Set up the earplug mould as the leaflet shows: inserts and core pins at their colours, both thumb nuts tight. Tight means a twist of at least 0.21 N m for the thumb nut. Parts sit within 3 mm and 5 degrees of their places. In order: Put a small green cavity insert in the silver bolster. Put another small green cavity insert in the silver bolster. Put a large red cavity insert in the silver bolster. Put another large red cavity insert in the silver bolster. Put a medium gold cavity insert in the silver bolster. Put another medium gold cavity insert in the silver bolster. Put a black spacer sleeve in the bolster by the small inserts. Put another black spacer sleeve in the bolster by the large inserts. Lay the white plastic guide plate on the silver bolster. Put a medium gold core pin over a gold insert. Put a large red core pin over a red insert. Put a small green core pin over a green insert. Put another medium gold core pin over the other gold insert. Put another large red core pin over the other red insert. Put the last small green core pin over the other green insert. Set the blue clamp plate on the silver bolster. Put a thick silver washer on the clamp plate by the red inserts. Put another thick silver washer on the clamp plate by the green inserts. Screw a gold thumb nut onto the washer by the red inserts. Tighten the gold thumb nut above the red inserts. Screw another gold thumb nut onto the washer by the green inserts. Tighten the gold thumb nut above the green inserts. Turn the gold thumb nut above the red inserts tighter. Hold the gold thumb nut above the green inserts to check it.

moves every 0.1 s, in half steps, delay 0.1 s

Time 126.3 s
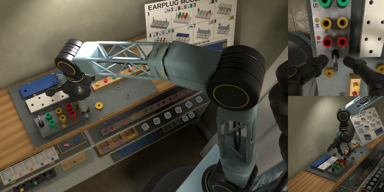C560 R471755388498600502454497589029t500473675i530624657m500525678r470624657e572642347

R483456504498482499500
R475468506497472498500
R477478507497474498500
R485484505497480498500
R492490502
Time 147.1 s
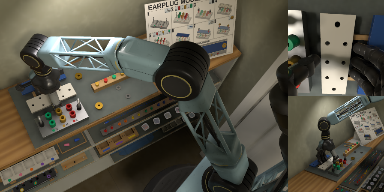C560 R443770399500600500448500585062t500456676i530542678m500542678r470541678e545659362

Rr500501500
hold
hold
Rt500503500i500497500m500497500r500497500
Rt500505500i500495500m500495500r500495500
hold
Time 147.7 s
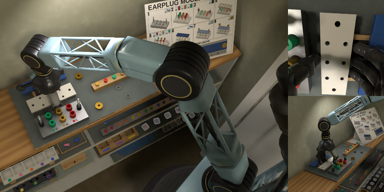C560 R444771399500600500448500585060t500457676i530541678m500541678r470541678e545659362

Rt500500501i500495500m500495500r500495500
Rt500504500i500499500m500499500r500499500
Rt500513497i500495499m500495499r500495499
Rt500522494i500492498m500492498r500491498
Rt500522494i500490498m500490498r500490498
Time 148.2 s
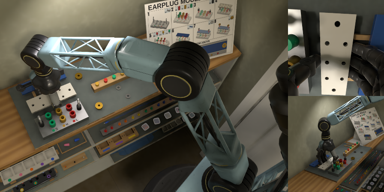C560 R444771399500600500448500585054t500460676i530537678m500537678r470537678e545659362

Ri500489498m500489498r500488498
Rt500519495r500489498
Rt500518496
Ri500490498m500490498r500490498
R500496500t500517496
R500494500
R500490500t500516496i500491498m500491498
R500488500
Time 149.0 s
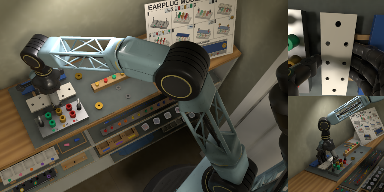C560 R444770399500600500448500585053t500461675i530537678m500537678r470537678e545658362

R500484500
R500482500
R500478500
R501474498
R501476498
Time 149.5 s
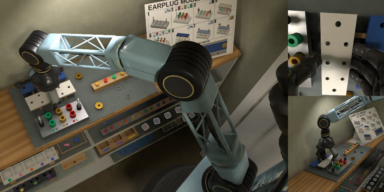C560 R444765399500600500448500585053t500461675i530537678m500537678r470537678e546657361

hold
hold
hold
R501488498
R502476497
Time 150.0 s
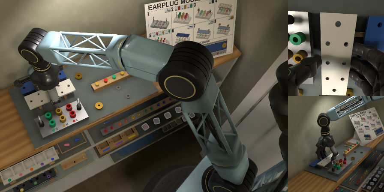C560 R444763399500600500448500585053t500461675i530537678m500537678r470537678e547657360

R503466495e515492498
R506460494502500501500
R509460489
R510462483
R512468477
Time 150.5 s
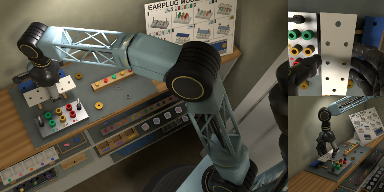C560 R445753396499600501448499585053t500461675i530537678m500537678r470537678e551654358

R515472472
R518476467
R521482466
R522492464
R521498461
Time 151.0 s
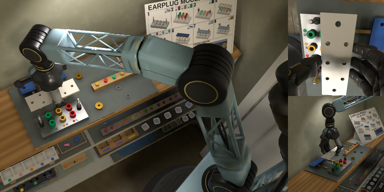C560 R450748387499600501448499585053t500461675i530537678m500537678r470537678e558649353

R520500463
R521500466
R516504474
R512508484
R508508491
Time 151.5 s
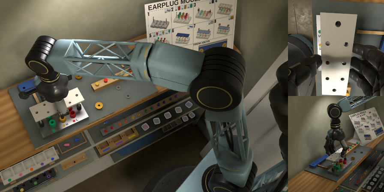C560 R455749380499600501448499585053t500461675i530537678m500537678r470537678e562646349

R505504491
hold
R500500500
hold
hold
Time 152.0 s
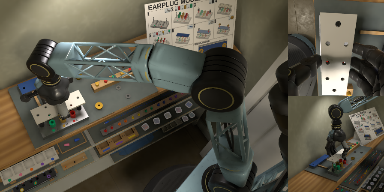C560 R455750379499600501448499585053t500461675i530537678m500537678r470537678e562646348

hold
R503500499
hold
R500502500
R500504500
R500504500
R502502501
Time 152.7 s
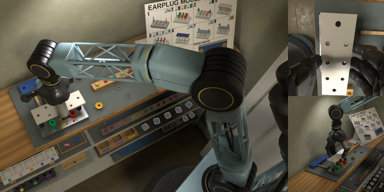C560 R456750379499600501448499585053t500461675i530537678m500537678r470537678e562646348

R500504500
R500504500
R500504500
R502504501
R502504501
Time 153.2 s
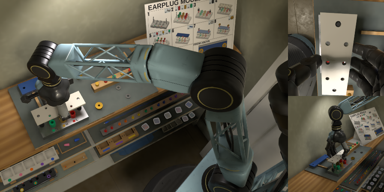C560 R456752379499600501448499585053t500461675i530537678m500537678r470537678e562646349

R500504500
R500504500
R500504500
hold
hold
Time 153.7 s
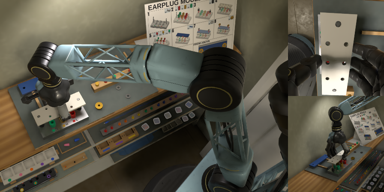C560 R456753379499600501448499585053t500461675i530537678m500537678r470537678e562646349

hold
R501504498
R501508498
R500512500
R502516501
R502518501
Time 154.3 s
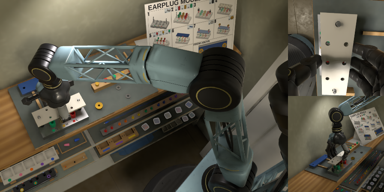C560 R456755379499600501448499585053t500461675i530537678m500537678r470537678e561646349

R500516500
R500516500
R500518500
R500518500
R500516500
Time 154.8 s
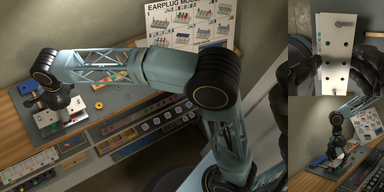C560 R456760379499600501448499585053t500461675i530537678m500537678r470537678e559647350

R500512500
R500508500
hold
R501500498
hold
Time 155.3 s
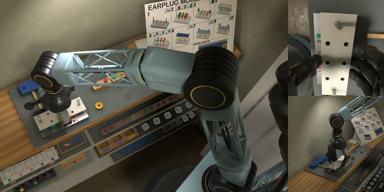C560 R456763379499600501448499585053t500461675i530537678m500537678r470537678e559648350

R500500500
Rt500512498i500493499m500493499r500493499
R500500500t500504500i500498500m500498500r500497500
Rt500498500i500502500m500502500r500502500
Rt500498500
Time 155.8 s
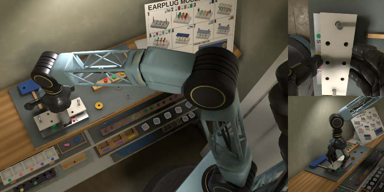C560 R456763379499600501448499585051t500462675i530536678m500536678r470536678e559648350

Rt500498500i500502500m500502500r500502500
Rt500497500i500502500m500502500r500502500
Rt500496500i500504500m500504500r500504500
Rt500493500i500506500m500506500r500506500
hold
hold
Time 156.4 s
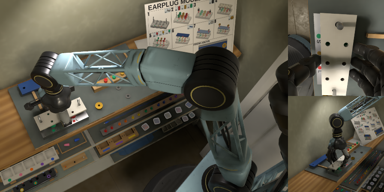C560 R456763379499600501448499585062t500457675i530542678m500542678r470542678e559648350

hold
hold
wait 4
R500486500
R500472500
R500456500
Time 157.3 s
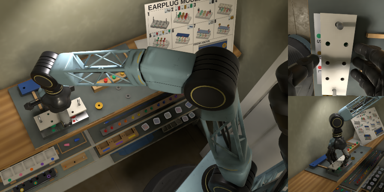C560 R456761379499600501448499585067t500454675i530544678m500544678r470544678e560647350

R502448501
R507446507
R510450513
R512462515
R510474513
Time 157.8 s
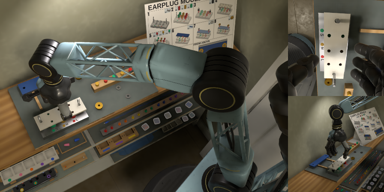C560 R457748380499600501448499585067t500454675i530544678m500544678r470544678e564645348

R506488509
hold
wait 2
Rt500499501i500501500r500501500
Rt500493503i500513502m500507502r500513502
Rt500480505i500538501m500522504r500538501
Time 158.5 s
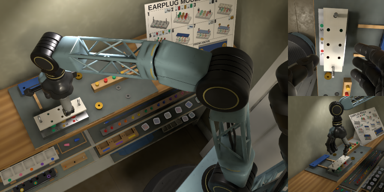C560 R458746382499600501448499585068t500453676i530545678m500544678r470544678e565645348

Rt500464503i500559492m500531503r500556494
Rt500461498i500559483m500538498r500557484
Rt500473497i500545478r500539483
Rt500487497i500523485m500516497r500522487
Rt500491497i500512491r500512492
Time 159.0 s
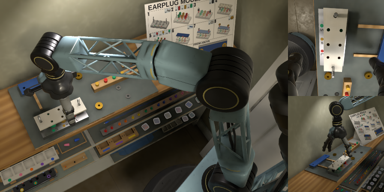C560 R458746382499600501448499585151t500412678i530617663m500587679r470612666e565645348

Rt500495498r500508494
Rt500499499i500503498m500498500r500507494
R504500505t500505500m500495500
R510500511t500508500m500492500r500503498
R516500517502500501500t500510499m500490499
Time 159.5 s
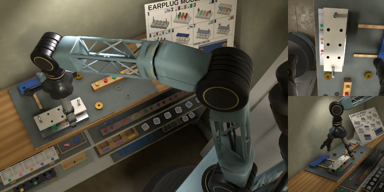C560 R459746382499600501448499585152t500411677i530625657m500587679r470624657e566644348

R520500521t500510499m500490499
R523500524t500509499m500490499
R522500525t500507500m500490500
R520500524502500501500t500506500m500489500
R520502524t500506500m500489500
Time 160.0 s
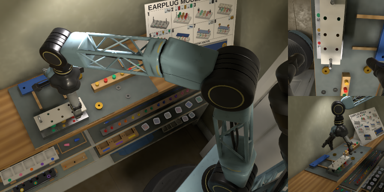C560 R464746388499600501448498585123t500424676i530625657m500571678r470625657e569643348

R521502523502500501500t500507500m500488500
R521500523t500508499m500489500
R521498523t500508499m500488500
R520500524502500501500t500508499m500488500
R521502523t500508500m500488500
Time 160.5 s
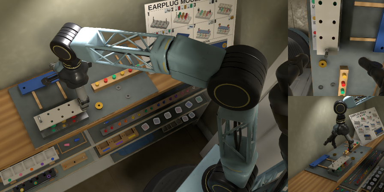C560 R470746394498600503447497585096t500434676i530625657m500554678r470625657e573642348

R521500523502500501500t500509500m500488500
R522500525t500510500m500488500
R522500525t500510500m500488500
R521502523t500510500m500488500
R520506521502500501500t500510500m500488500
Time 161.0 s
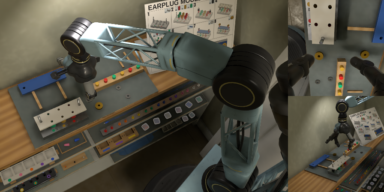C560 R475746401497600503447496585066t500446676i530625657m500536678r470625657e576641349

R519510523t500511500m500489500
R519510523t500512500m500495500
R516510524t500512500m500496500
R517510522t500512500
R519512523t500512500
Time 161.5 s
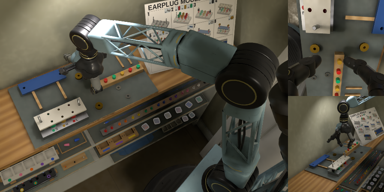C560 R480749407497600504447495585040t500462676i530625657m500525678r470625657e577641350

R519512523t500511500
R518512525t500504499i500499501m500491498r500499501
R516512524t500501500i500500499m500499500r500499500
R515512521t500502500m500501500
R513512517t500504499i500499500m500497499
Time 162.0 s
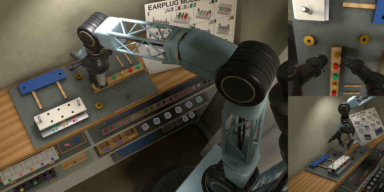C560 R485752413497600504448495585025t500471675i530623658m500520677r470623658e577641352

R508516510t500510497i500499501m500486495r500499501
R502520504t500501501i500505496m500502501r500505495
R500520500t500500501i500503497m500506502r500503497
R500520500i500505496r500505496
R500516500r500503497
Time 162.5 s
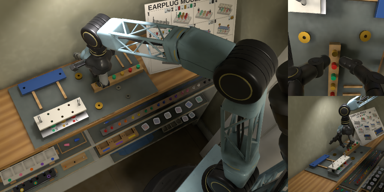C560 R486757415497600504447495585022t500475675i530622659m500520678r470619662e576642353

R500510500r500503497
Rr500505496
Rr500503497
R500500500r500503497
Rr500505496
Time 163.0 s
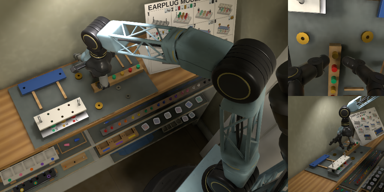C560 R486759415497600504447495585024t500475676i530624657m500523678r470619662e576642353

Rr500505496
Rr500505496
Rr500505496
R500504500
R500510500
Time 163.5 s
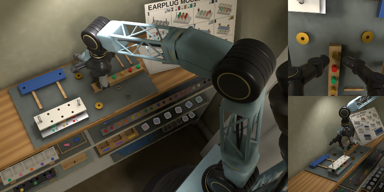C560 R486759415497600504447495585024t500475676i530624657m500523678r470623659e576642353

R500516500
R502518501
R502518501
R500518500
R500516500
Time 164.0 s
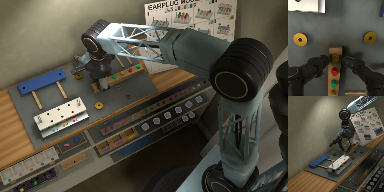C560 R486763415497600504447495585024t500475676i530624657m500523678r470623659e574643355

R500512500
hold
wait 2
Rt500503500m500497500
Rt500504500m500495500
Rt500504500
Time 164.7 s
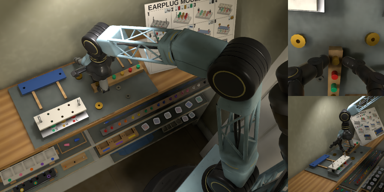C560 R486765415497600504447495585022t500476676i530624657m500522678r470623659e574643355

Rt500504500m500495500
Rt500502500m500497499
Rt500505498i500497502m500492497r500500499
Rt500506498i500496504m500491497r500498501
Rt500507498i500494505m500491497r500498502
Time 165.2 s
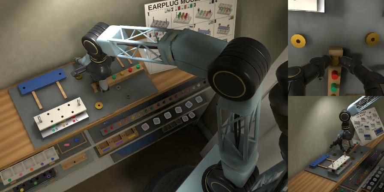C560 R486765415497600504447495585012t500480675i530622659m500516677r470619662e574643355

R500498500i500493506m500490496r500499501
R500496500t500506498m500489496
R500490500t500506498i500495503m500487495r500499500
R500484500t500507498i500497502m500486495r500498501
R500478500t500508497i500496502m500486494r500498501
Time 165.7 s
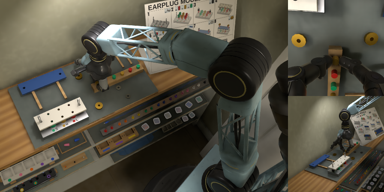C560 R486763415497600504447495585010t500482675i530614666m500515677r470616664e574643354

R500476500t500509497i500494504m500485494r500493505
R501472498t500511496i500493505m500484493r500492505
R500472500i500493505m500483493r500492505
R502474501t500512495i500493504m500482492r500492505
R502478501m500481491r500492505
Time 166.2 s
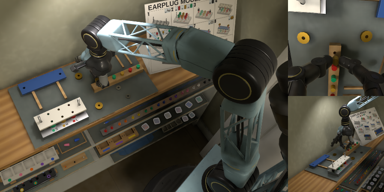C560 R486756415497600504447495585009t500482675i530605671m500514677r470607670e577642353

R500484500t500513495i500496502m500480491r500492505
R500492500i500495503r500493503
Ri500494503r500495502
hold
Rm500481492r500497501
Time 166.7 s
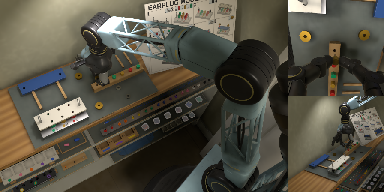C560 R486754415497600504447495585009t500482675i530597675m500514677r470597675e577641352

R493498496t500512496i500498501
R481494486r500498501
R463490473
R449486464
R444484458t500510496i500499500m500483493
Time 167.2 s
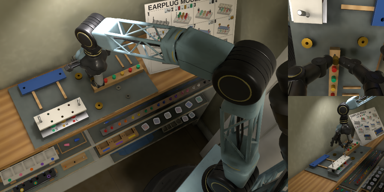C560 R479752410497600504447495585009t500482675i530595676m500514677r470595676e574642352

R442484457m500484493
R444486454t500509496m500485494
R447494449
R450498444500500500500
R450498444
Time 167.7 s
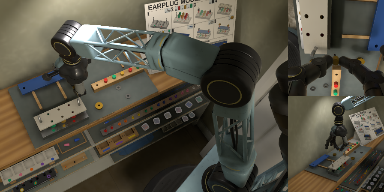C560 R464750397497600504448495585009t500482675i530594676m500515677r470595676e567644350

R455500444
R460502447
R467504454
R476508459t500510496m500484493e488504500
R486512473
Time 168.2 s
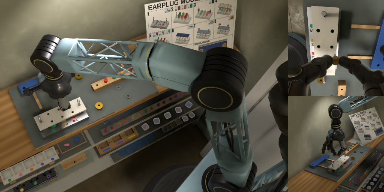C560 R454751384497600504448495585009t500482675i530594676m500515677r470595676e562646349

R496512488
R499510497
hold
hold
hold
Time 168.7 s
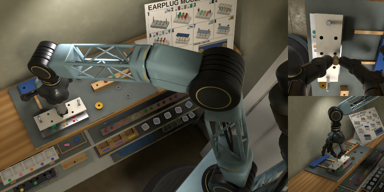C560 R454753382497600504448495585009t500482675i530594676m500515677r470595676e561646349

R502500501
R501502503
R499504502
R500504500
R501506498
R502506501
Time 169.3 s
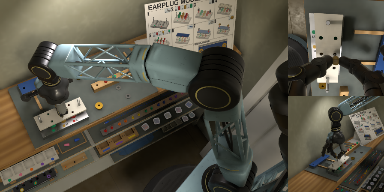C560 R454754382497600504448495585009t500482675i530594676m500515677r470595676e561646349

R500508500
R500508500
R500508500
R500508500
R500508500
